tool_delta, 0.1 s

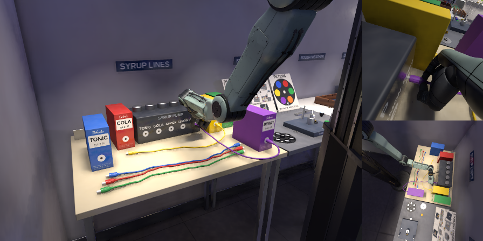R 93 470 1204, -19 93 32, 93 6 37, 0, tips 20 45 128, 25 67 130, 8 54 76, -14 52 67. Base. Camera 1364, 0 33 94, 100 1 0

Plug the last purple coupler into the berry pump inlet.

R504498498500500499500t505518489i504481487m500499501r500500500 B500500500
